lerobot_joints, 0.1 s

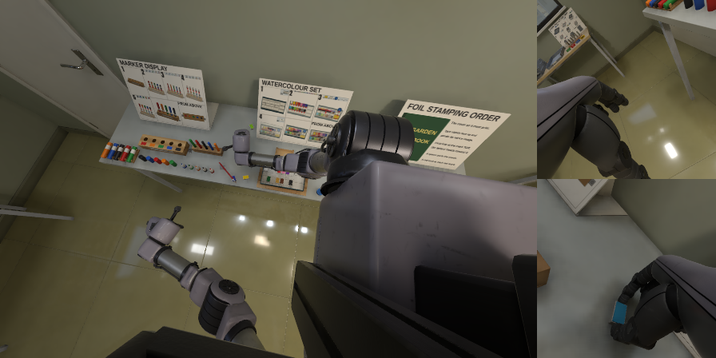R joints 0 17 71 -21 -59 79, 411 -502 15, 0 0 -100, 37 -93 0, 15, tips 15 26 125, 22 67 126, 5 44 74, -11 40 66, -27 38 59. L joints 34 -17 40 154 40 -160, 622 -24 60, 0 0 -100, -100 0 0, 96, tips 15 12 123, 26 -105 124, 5 -106 125, -16 -106 122, -40 -102 103. Torso joints 653. Base. Camera 170 -51 888, 6 -31 -95, -98 -19 0
{"right_j1.pos": -0.4, "right_j2.pos": 17.0, "right_j3.pos": 71.5, "right_j4.pos": -20.6, "right_j5.pos": -59.3, "right_j6.pos": 79.3, "right_grip.pos": 16, "right_thumb_x.pos": 15.0, "right_thumb_y.pos": 25.5, "right_thumb_z.pos": 124.9, "right_index_x.pos": 22.3, "right_index_y.pos": 67.3, "right_index_z.pos": 126.0, "right_middle_x.pos": 5.0, "right_middle_y.pos": 43.7, "right_middle_z.pos": 74.1, "right_ring_x.pos": -11.3, "right_ring_y.pos": 40.1, "right_ring_z.pos": 66.3, "right_little_x.pos": -27.1, "right_little_y.pos": 37.6, "right_little_z.pos": 59.3, "left_j1.pos": 34.5, "left_j2.pos": -16.7, "left_j3.pos": 39.9, "left_j4.pos": 153.7, "left_j5.pos": 40.4, "left_j6.pos": -160.1, "left_grip.pos": 100, "left_thumb_x.pos": 15.0, "left_thumb_y.pos": 12.0, "left_thumb_z.pos": 123.1, "left_index_x.pos": 25.9, "left_index_y.pos": -105.4, "left_index_z.pos": 124.4, "left_middle_x.pos": 5.0, "left_middle_y.pos": -106.2, "left_middle_z.pos": 125.3, "left_ring_x.pos": -16.1, "left_ring_y.pos": -106.3, "left_ring_z.pos": 121.7, "left_little_x.pos": -39.7, "left_little_y.pos": -102.0, "left_little_z.pos": 103.2, "t1.pos": 653.1, "forward.pos": 0.0, "left.pos": 0.0, "turn_left.pos": 0.0}

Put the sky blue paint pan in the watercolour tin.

{"right_j1.pos": -0.4, "right_j2.pos": 17.0, "right_j3.pos": 71.4, "right_j4.pos": -20.6, "right_j5.pos": -59.2, "right_j6.pos": 79.4, "right_grip.pos": 0, "right_thumb_x.pos": 15.5, "right_thumb_y.pos": 33.9, "right_thumb_z.pos": 122.4, "right_index_x.pos": 21.3, "right_index_y.pos": 58.3, "right_index_z.pos": 123.4, "right_middle_x.pos": 5.0, "right_middle_y.pos": 43.7, "right_middle_z.pos": 72.1, "right_ring_x.pos": -11.3, "right_ring_y.pos": 40.1, "right_ring_z.pos": 64.3, "right_little_x.pos": -27.0, "right_little_y.pos": 37.7, "right_little_z.pos": 57.3, "left_j1.pos": 34.4, "left_j2.pos": -16.7, "left_j3.pos": 40.0, "left_j4.pos": 153.7, "left_j5.pos": 40.4, "left_j6.pos": -160.1, "left_grip.pos": 100, "left_thumb_x.pos": 15.0, "left_thumb_y.pos": 11.9, "left_thumb_z.pos": 123.1, "left_index_x.pos": 25.9, "left_index_y.pos": -105.4, "left_index_z.pos": 124.4, "left_middle_x.pos": 5.0, "left_middle_y.pos": -106.2, "left_middle_z.pos": 125.3, "left_ring_x.pos": -16.1, "left_ring_y.pos": -106.3, "left_ring_z.pos": 121.7, "left_little_x.pos": -39.7, "left_little_y.pos": -102.0, "left_little_z.pos": 103.2, "t1.pos": 653.1, "forward.pos": 0.0, "left.pos": 0.1, "turn_left.pos": 0.0}
